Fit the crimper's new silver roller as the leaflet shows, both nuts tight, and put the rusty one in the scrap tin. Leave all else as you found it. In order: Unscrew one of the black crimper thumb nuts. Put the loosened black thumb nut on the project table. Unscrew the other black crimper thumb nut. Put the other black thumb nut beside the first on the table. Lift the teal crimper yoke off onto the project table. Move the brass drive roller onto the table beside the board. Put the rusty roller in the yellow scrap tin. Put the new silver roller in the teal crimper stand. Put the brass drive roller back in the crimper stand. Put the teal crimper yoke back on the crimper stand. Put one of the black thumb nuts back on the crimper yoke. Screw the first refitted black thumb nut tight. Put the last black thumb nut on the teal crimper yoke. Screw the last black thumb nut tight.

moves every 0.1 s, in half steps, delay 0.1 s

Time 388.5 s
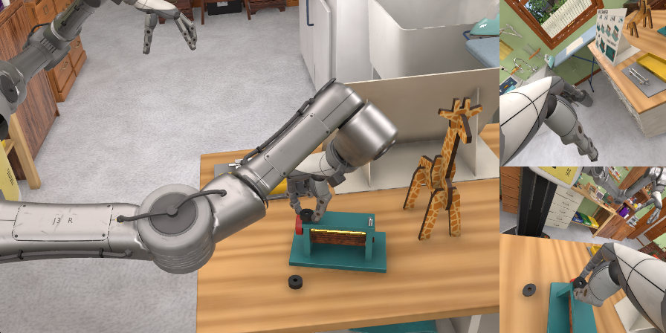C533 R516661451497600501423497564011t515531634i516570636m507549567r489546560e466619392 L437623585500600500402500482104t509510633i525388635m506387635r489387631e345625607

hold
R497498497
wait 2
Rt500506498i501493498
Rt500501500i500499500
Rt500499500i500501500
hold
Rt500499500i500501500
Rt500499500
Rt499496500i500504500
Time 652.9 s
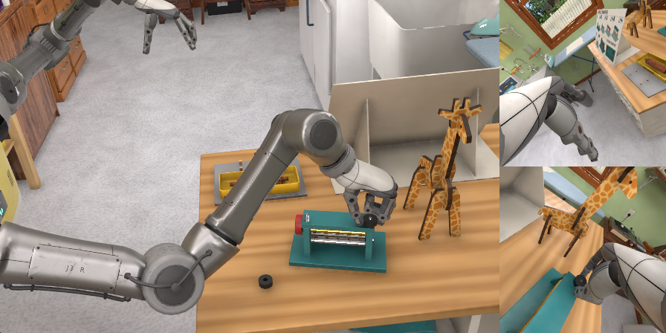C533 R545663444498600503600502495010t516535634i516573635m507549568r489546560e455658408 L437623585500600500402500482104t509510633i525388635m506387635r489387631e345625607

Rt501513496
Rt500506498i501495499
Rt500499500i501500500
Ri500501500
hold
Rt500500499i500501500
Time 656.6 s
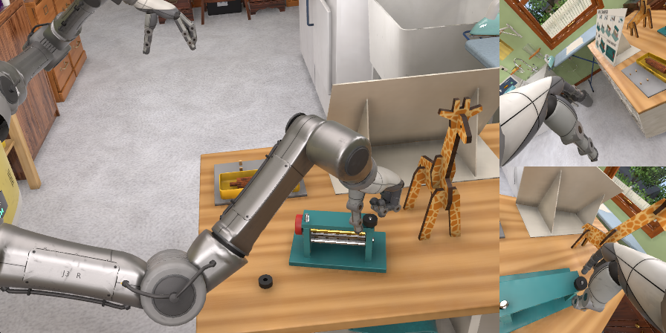C533 R545663445496600502580502560030t513518634i516583635m507547580r489544571e457654399 L437623585500600500402500482104t509510633i525388635m506387635r489387631e345625607

Rt501504500i500495500
Rt501504500i500495500
Ri500495500
Rt501504500i500495500
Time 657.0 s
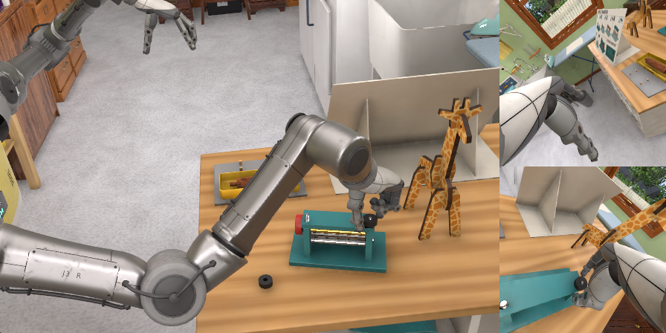C533 R545663445496600502580502560022t514523634i516577635m507547580r489544571e457654399 L437623585500600500402500482104t509510633i525388635m506387635r489387631e345625607

Rt501504500i500495500
Rt501504500i500495500
Rt501504500i500495500
Rt501504500i500495500
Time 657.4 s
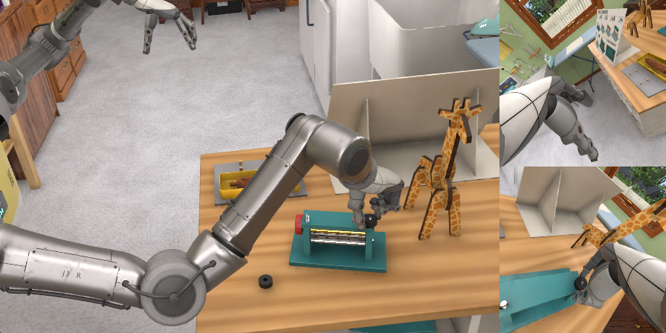C533 R545663445496600502580502560015t515528634i517572636m507547580r489544571e457654399 L437623585500600500402500482104t509510633i525388635m506387635r489387631e345625607

Rt501504500i500499500
Rt500501500
Rt500504499i501492498
Rt501510497i502486496m500500497r500500497
Rt501514496i502483495
Rt501513496m500500496r500500497
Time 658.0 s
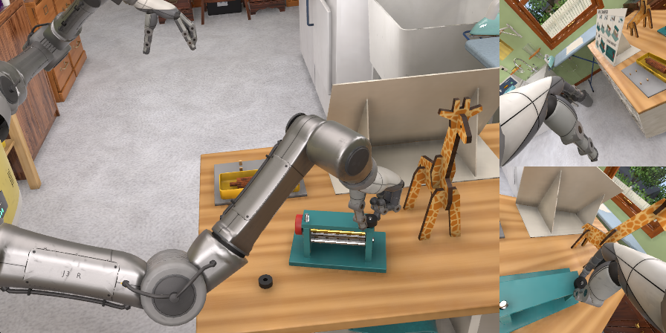C533 R546663445496600502580502560010t515531634i517569636m507547578r489544569e457654399 L437623585500600500402500482104t509510633i525388635m506387635r489387631e345625607

Rt501513496m500500497r500500497
Rt501513497m500500497r500500497
Rt501513497m500500497r500500497
Rt501513497m500500497r500501497
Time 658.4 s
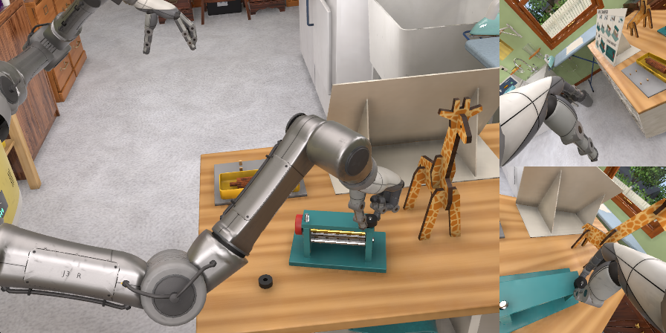C533 R546663445496600502580502560010t515531634i516569636m507547574r490544565e457654399 L437623585500600500402500482104t509510633i525388635m506387635r489387631e345625607

Rt501513496m500500497r500501497
Rt501513496m500500497r500501497
Rt501513496m500500497
Rt501513497m500501497r500501498
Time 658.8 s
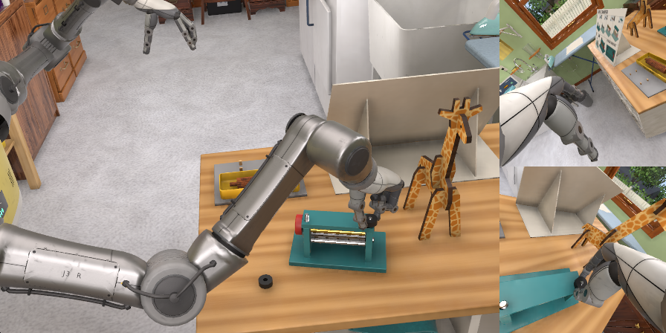C533 R546663445496600502580502560010t515531634i516569636m507547570r489545561e457654399 L437623585500600500402500482104t509510633i525388635m506387635r489387631e345625607

Rt501513497
Rt501513497m500501499r499502499
Rt501513496
Rt501513496
Rt501513496
Rt501513497
Rt501513497
R499498499500502500500t501513497
R499498499500510500500t501513496
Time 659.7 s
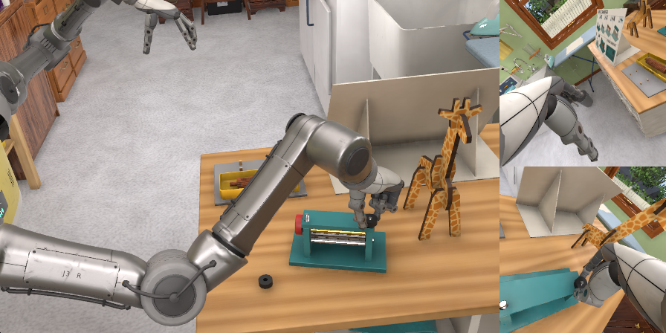C533 R546663445496600502580502560011t515531634i516569635m507548568r488547560e457654399 L437623585500600500402500482104t509510633i525388635m506387635r489387631e345625607

R497498497500518500500t501513496
R497498497500522500500t501513496
R497498497500522500500t501513497
R497498497500522500500t501514497
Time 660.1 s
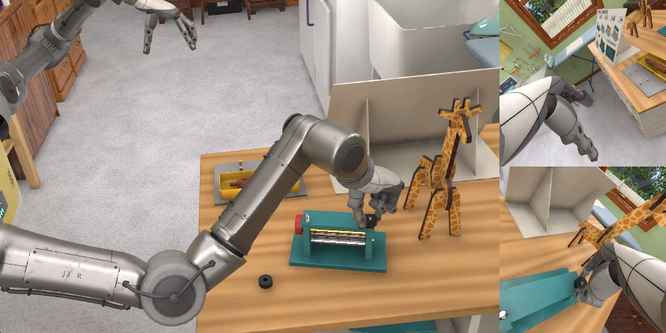C533 R546663445496600502587502550012t515530634i517569635m507548568r488547560e457655400 L437623585499600500402500482104t509510633i525388635m506387635r489387631e345625607

R499498496499522499500t501514497
R499498496499518499500t501514496
R500498497500512500500t502514496
R500498497500508500500t502515496
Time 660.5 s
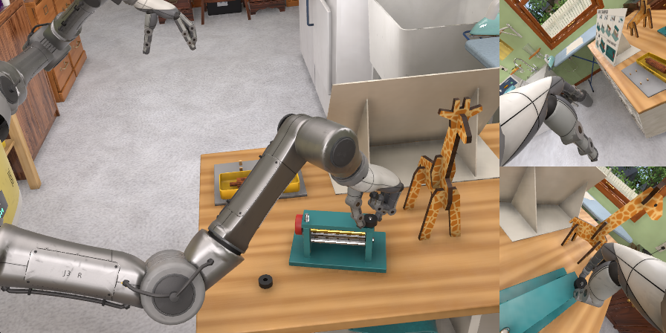C533 R546663445497600502592502538012t515530634i517568635m507548568r488547560e456656402 L437623586500600500402500482104t509510633i525388635m506387635r489387631e345625607

R499498496500508500500
R499498496500508500500
R497498497500508500500
R497498497499508499500
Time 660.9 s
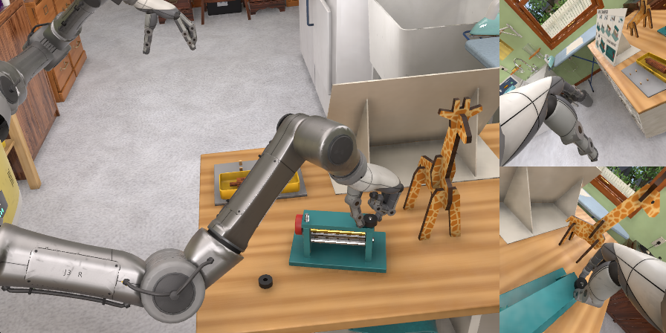C533 R546663445497600503594502533012t515530634i517568635m507548568r488547560e456656403 L437623585500600500402500482104t509510633i525388635m506387635r489387631e345625607

R497498497499508499500
R497498497500498500500
hold
hold
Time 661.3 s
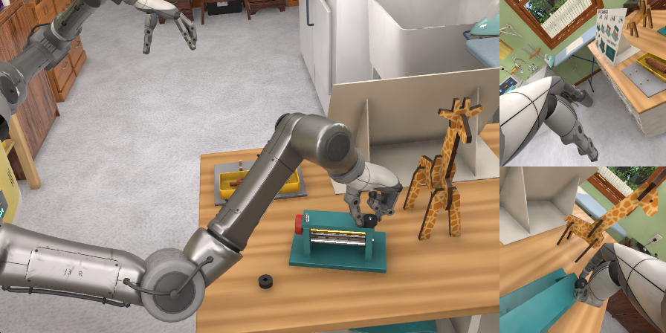C533 R546663446497600502595502532011t515530634i517568635m507548568r488547560e456657403 L437623585500600500402500482104t509510633i525388635m506387635r489387631e345625607

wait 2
R497498497t502510497i501491497
Rt500503499i500497499
Rt500499500i500501500
hold
Rt500499500
Rt500499500i500501500
Rt500496500i500503500
Rt499492500i500509500m500499504r500498504
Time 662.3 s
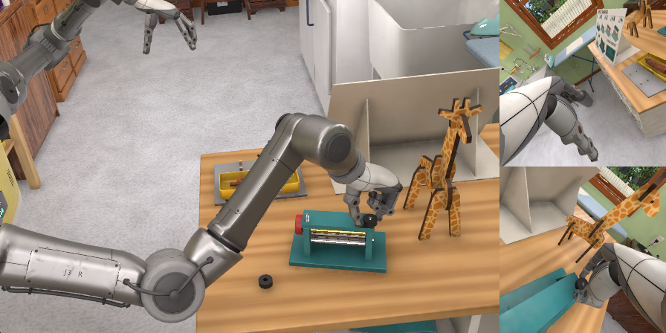C533 R545663446497600502595502532015t515528634i517571636m507548568r488547560e456657403 L437623585500600500402500482104t509510633i525388635m506387635r489387631e345625607

Rt498490500i499511500m500499506r501497507
Rt498491500i499510500m500500506r501497507
R499498499t499496500m500500507r500499506
Rm500500506r500500504
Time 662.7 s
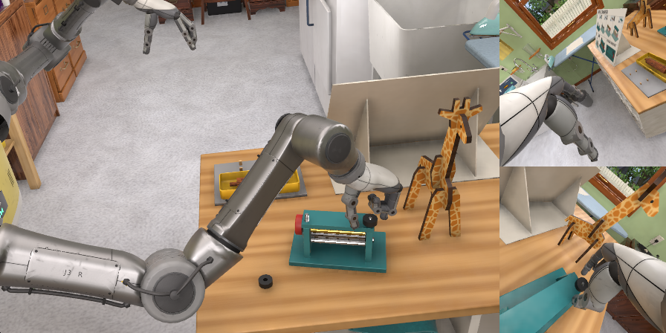C533 R546663446497600502595502532031t513517634i516583636m507547575r489544568e456657403 L437623585500600500402500482104t509510633i525388635m506387635r489387631e345625607

Rr500500503
hold
hold
hold
R497498497500494500500m500500501
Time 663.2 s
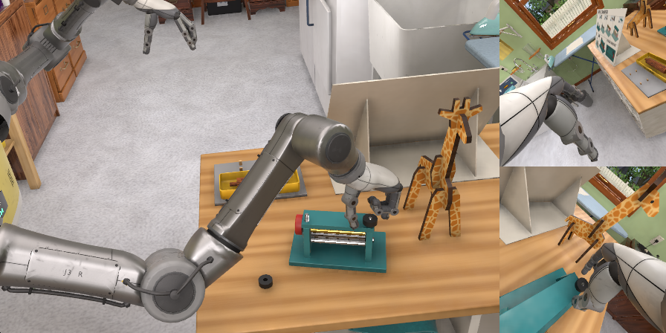C533 R546663446497600502595502532031t513518634i516584636m507547579r489544571e456657403 L437623585500600500402500482104t509510633i525388635m506387635r489387631e345625607

R499498496500472500500
R500498494500450500500
R497498494503446500500
R497498494503466500500
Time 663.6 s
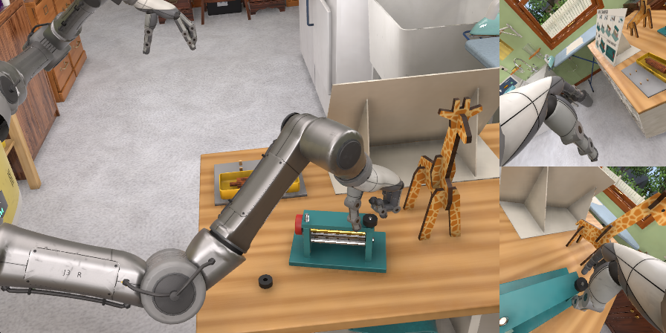C533 R546663445496600501582502558031t513518634i516584636m507547580r489544571e457654400 L437623585500600500402500482104t509510633i525388635m506387635r489387631e345625607

hold
hold
R497496497
hold
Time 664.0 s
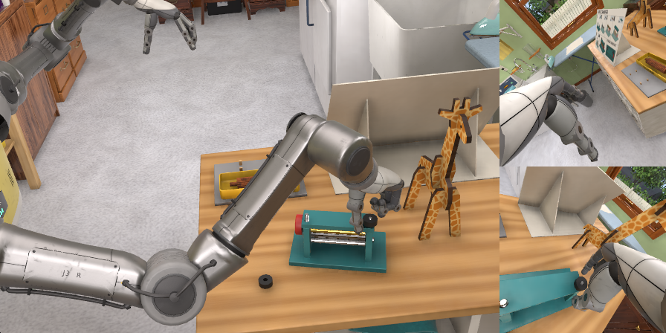C533 R545663445496600501579502562031t513518634i516584636m507547580r489544571e458653399 L437623586500600500402500482104t509510633i525388635m506387635r489387631e345625607

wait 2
Ri500499500
Rt500503500i500496500
Rt501505500i500494500
Ri500494500
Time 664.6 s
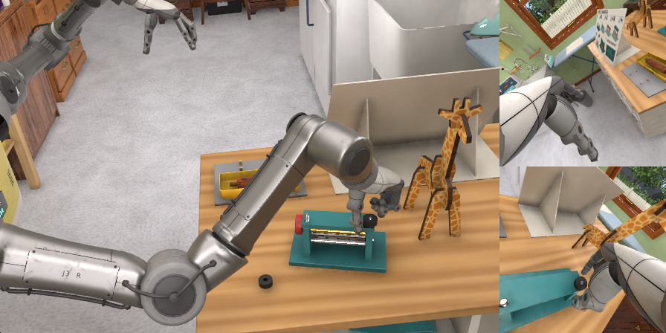C533 R545663445496600502579502562029t513519634i516581636m507547580r489544571e458653399 L437623585500600500402500482104t509510633i525388635m506387635r489387631e345625607

Rt501504500i500494500
Rt500503500i500494500
Rt500503500i500494500
Rt500504500i500494500
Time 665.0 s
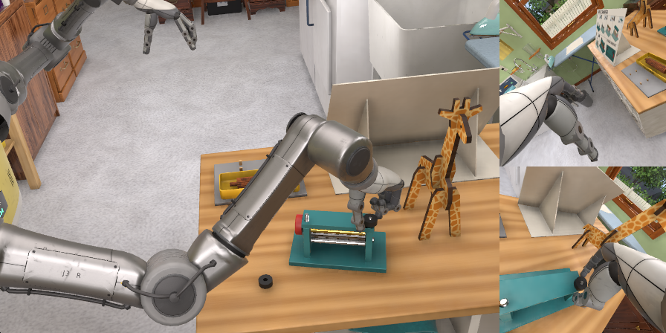C533 R545663445496600502579502562020t514524634i516574636m507547580r489544571e458653399 L437623585500600500402500482104t509510633i525388635m506387635r489387631e345625607

Rt501504500i501494500
Rt501504500i500498499
Rt501504500i500499499
Rt501504500
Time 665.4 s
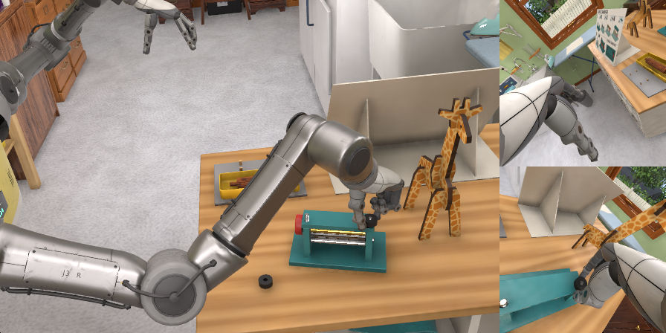C533 R546663445496600502579502562014t515528634i516571636m507547580r489544571e458653399 L437623585500600500402500482104t509510633i525388635m506387635r489387631e345625607

Rt501504500
Rt500501500i500498500
Rt501512496i502486496m500500498r500500499
Rt502523492i504475491m500500496r500500497
Rt503530489i505470488
Rt503529489i505471488m500500497r500500497
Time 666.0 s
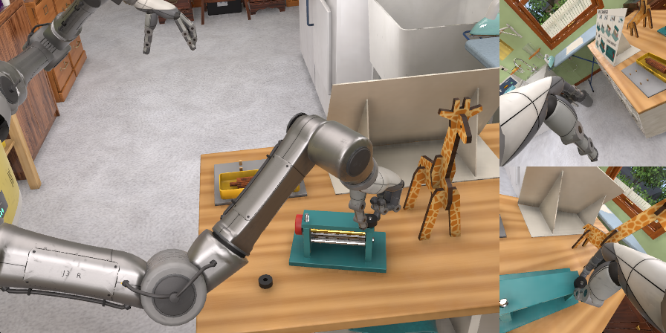C533 R546663445496600502579502562010t516532634i518569635m507548577r489544568e458653399 L437623585500600500402500482104t509510633i525388635m506387635r489387631e345625607

Rt503529489i504471488m500500497r500500497
R496498501t503528489i501470487m500500497r500500497
Rt503528489m500500497r500500497
Rt503529489m500500497r500501497
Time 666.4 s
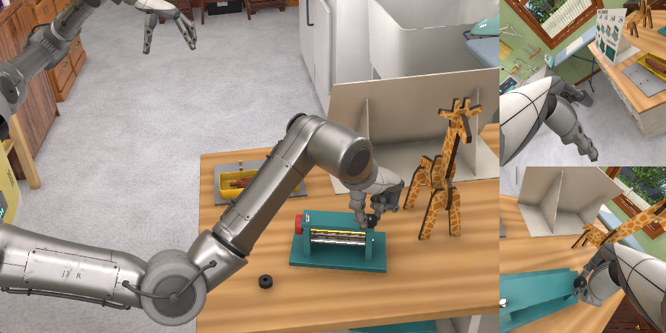C533 R546663445496600502579502562009t516532634i516569635m507548574r489544565e458653399 L437623586500600500402500482104t509510633i525388635m506387635r489387631e345625607

Rt503529489m500500497r500501497
Rt503529489m500500497
Rt503529489m500500497r500501498
Rt503529489m500501497
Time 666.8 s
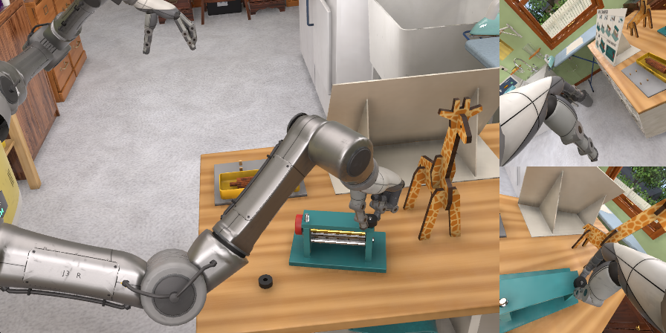C533 R546663445496600502578502562010t516532634i516569635m507548570r489545562e458653399 L437623585500600500402500482104t509510633i525388635m506387635r489387631e345625607

Rt503529489r500501499
Rt503529489r500501499
Rt503529489
Rt503529489
Rt503529489
Rt503529489
Rt503529489
Rt503529489
R497498497500502500500t503529489
R497498497500510500500t503529489
